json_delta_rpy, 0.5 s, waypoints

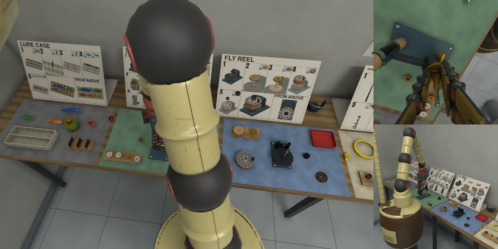R 466 117 136, -3 12 -99, -99 -14 1, 20. Base. Camera -11 55 932, 54 -7 -84, -17 -99 -2

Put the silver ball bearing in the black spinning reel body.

{"arm": {"position": {"x": -0.2, "y": 0.4, "z": -1.6}, "rotation": {"roll": 0.2, "pitch": -0.6, "yaw": 0.0}, "grip": 0.23}}
